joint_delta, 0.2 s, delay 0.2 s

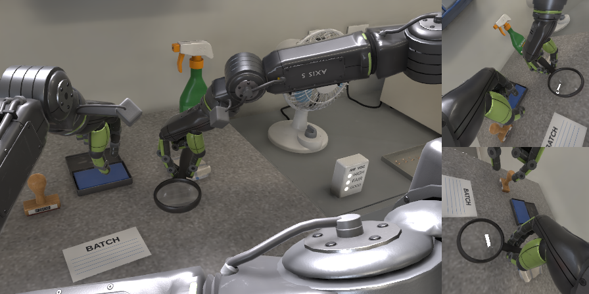R joints 94 1 -108 67 -92 40 -160, 560 133 68, 0 1 -100, 63 77 1, 11, tips 15 30 124, 24 55 125, 6 59 125, -10 43 56, -22 42 51. L joints 57 62 -46 102 81 -59 -4, 538 267 141, 14 -11 -98, -80 57 -18, 13, tips 15 -27 124, 15 -66 125, 6 -44 74, -10 -40 66, -22 -39 59. Torso joints 429. Camera -58 380 531, 75 -40 -52, -45 -89 4

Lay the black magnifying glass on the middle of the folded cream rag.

R470473520338508527490489t503528489i497486494m499488494r500500500l500500500 L501502498501501501501501t500500500i499500500m500500501r500500500l500499500
